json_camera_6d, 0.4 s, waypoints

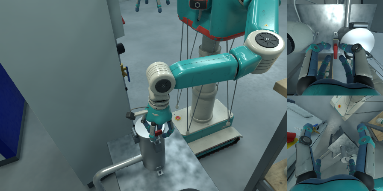R 40 -393 847, 10 75 65, 35 58 -73, 126, tips 0 -73 123, 72 0 123, 0 72 123, -72 0 123. L 44 122 644, 0 78 62, -91 -25 32, 35, tips 0 24 123, 24 0 123, 0 -24 123, -24 0 123. Camera 1394, -10 -75 -65
{"right": {"position": [0.040, -0.393, 0.847], "rotation": [0.929, -0.306, 0.206, 0.354, 0.585, -0.730], "gripper": 0.126, "thumb": [0.000, -0.073, 0.123], "index": [0.072, 0.000, 0.123], "middle": [0.000, 0.072, 0.123], "ring": [-0.072, 0.000, 0.123]}, "left": {"position": [0.044, 0.122, 0.644], "rotation": [-0.412, 0.569, -0.711, -0.911, -0.254, 0.325], "gripper": 0.035, "thumb": [0.000, 0.024, 0.123], "index": [0.024, 0.000, 0.123], "middle": [0.000, -0.024, 0.123], "ring": [-0.024, 0.000, 0.123]}}

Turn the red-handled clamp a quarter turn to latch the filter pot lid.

{"right": {"position": [0.040, -0.393, 0.848], "rotation": [0.929, -0.306, 0.206, 0.354, 0.585, -0.730], "gripper": 0.126, "thumb": [0.000, -0.073, 0.123], "index": [0.072, 0.000, 0.123], "middle": [0.000, 0.072, 0.123], "ring": [-0.072, 0.000, 0.123]}, "left": {"position": [0.045, 0.125, 0.647], "rotation": [-0.411, 0.568, -0.713, -0.912, -0.254, 0.323], "gripper": 0.017, "thumb": [0.000, 0.014, 0.123], "index": [0.016, 0.000, 0.123], "middle": [0.000, -0.016, 0.123], "ring": [-0.017, 0.000, 0.123]}}
